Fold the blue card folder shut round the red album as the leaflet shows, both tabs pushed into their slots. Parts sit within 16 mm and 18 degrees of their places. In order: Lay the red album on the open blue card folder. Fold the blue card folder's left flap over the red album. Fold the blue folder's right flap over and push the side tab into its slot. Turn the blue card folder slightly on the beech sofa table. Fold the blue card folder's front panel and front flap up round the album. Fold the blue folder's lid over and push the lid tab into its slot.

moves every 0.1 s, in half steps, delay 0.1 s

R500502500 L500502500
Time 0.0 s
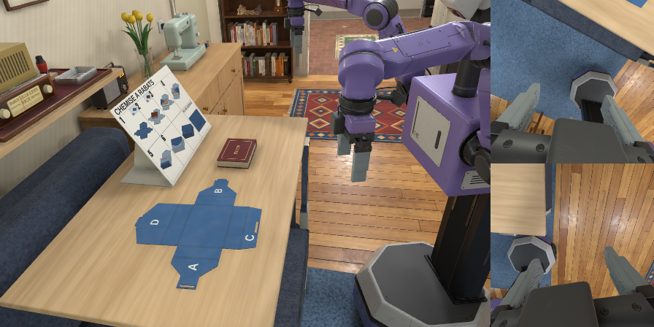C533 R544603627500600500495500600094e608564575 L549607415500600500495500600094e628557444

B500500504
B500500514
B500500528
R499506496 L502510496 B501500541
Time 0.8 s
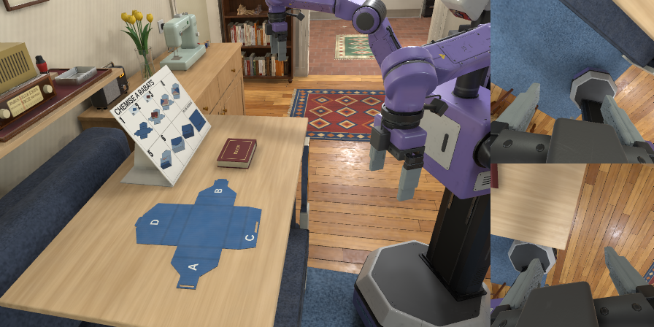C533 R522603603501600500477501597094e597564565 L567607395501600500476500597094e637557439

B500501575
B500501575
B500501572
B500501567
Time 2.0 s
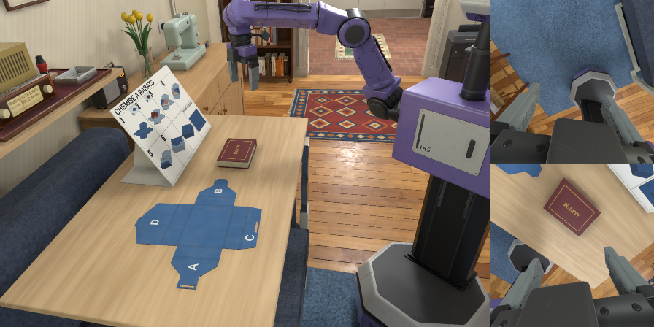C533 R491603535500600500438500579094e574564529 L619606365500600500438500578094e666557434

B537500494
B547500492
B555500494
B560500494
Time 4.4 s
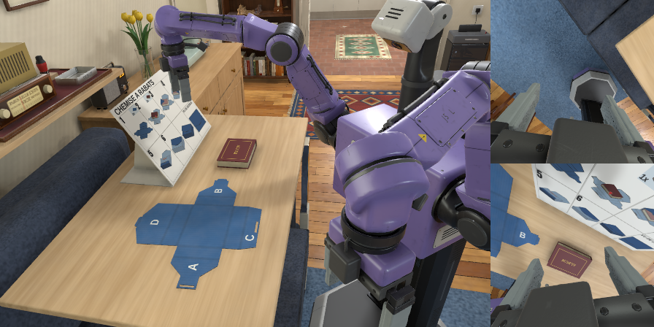C533 R444603525500600500458500591094e522564499 L529607330500600500458500591094e592557386

R501508501 L499508501 B500499427
B500499424
B499499421
B499499418
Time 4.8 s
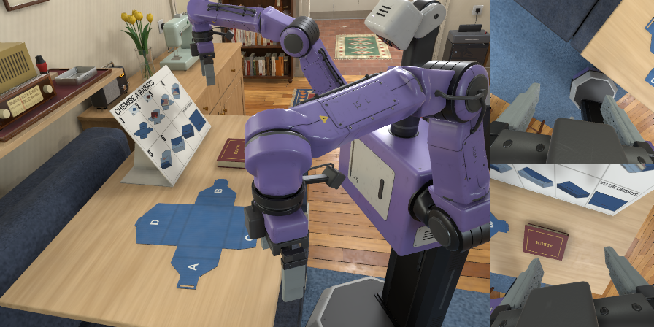C533 R464603558500600500479500598094e534564515 L503607349500600500479500598094e578557390

B500499416
R501508501 B500499416
L499508501 B499499418
B499499419
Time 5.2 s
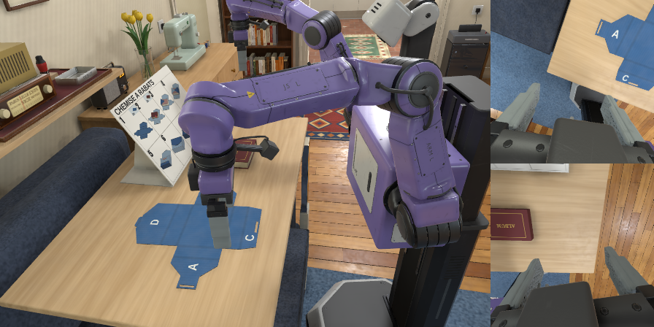C533 R495603589500600499504501600094e552564529 L481607377501600500504500600094e563557397

B500499420
B500499423
B499499428
B499499432
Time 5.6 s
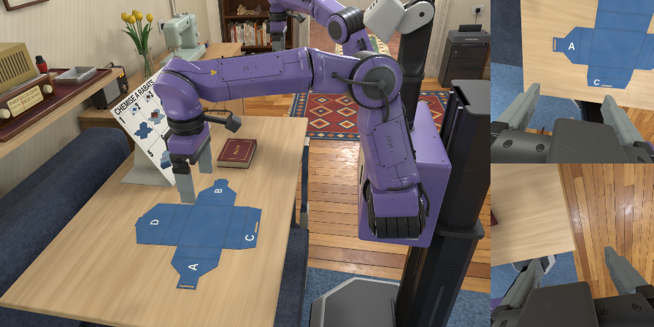C533 R530603610500600499527501596094e572564539 L467607407500600500527500596094e552557408

R500506497 B499499437
L500506497 B499499443
L500508497 B499499450
B500499457
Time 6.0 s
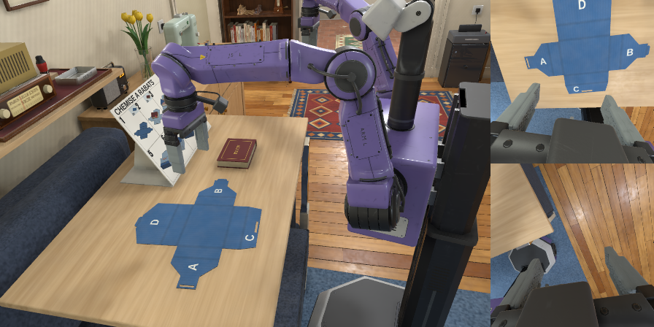C533 R560603620500600499544501590094e589564543 L461607432500600500544500590094e544557418

R499506499 B500499466
B499499474
R496506498 L500508497 B499499482
B500499489
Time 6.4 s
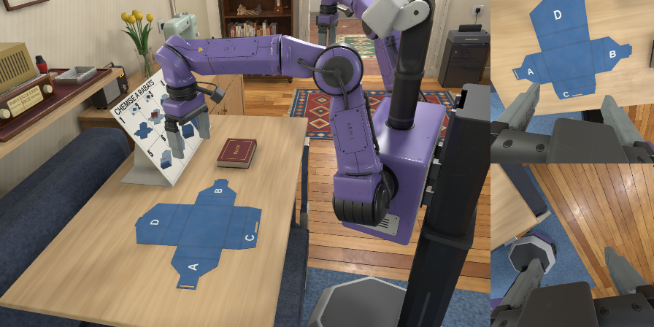C533 R576603624500600499553501585094e599564544 L460607446500600500552500585094e541557424

L499508496
hold
hold
hold
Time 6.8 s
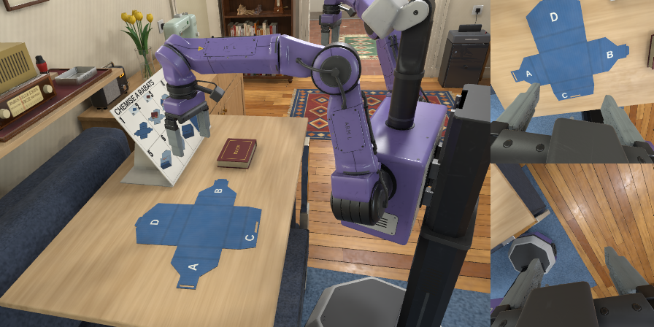C533 R578603624500600499554500584094e600564544 L460607447500600500554500584094e541557425

R500508500
hold
hold
L500508500
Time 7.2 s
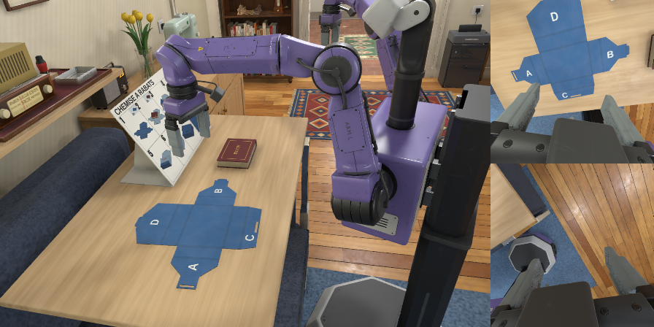C533 R578603624500600499554500584094e600564544 L460607447500600500553500585094e541557425

hold
hold
R478514479504498499493 L499512520501518504493 B500500500
R455526460509494497487 L499524542503538509487e509502516
R431538438511492495500 L498536562507556513500e513504523
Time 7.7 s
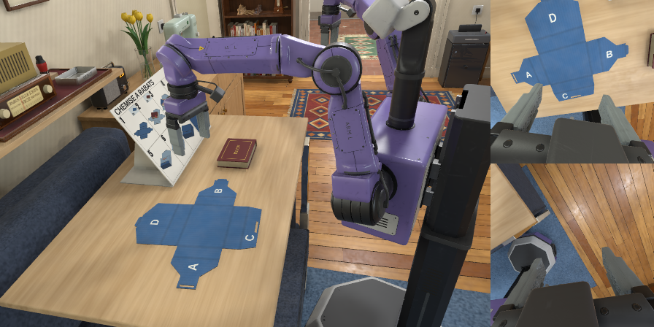C533 R576604622500600501553499585081e600564543 L460607449499600500558500582080e541557425

R420546429513490493494 L496546572508564514494e513504523
R415552426514488495500 L495550579508570517500e508502514
R415552426514488495494 L496552581508572517495e501502507
R413552425514488495500 L497552582508572517500
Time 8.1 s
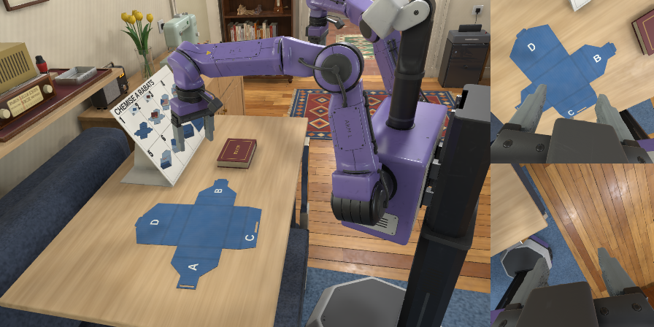C533 R562611610503600509548491587069e593561529 L459614461492599506584504554069e543558429

R412552424514490495495 L499550581508572517494
R412556424514490495500 L500550582508572517500
R412558426513490496494e482506446 L502550584508572517494
R413556428513488496500e500500465 L502550584509572516500
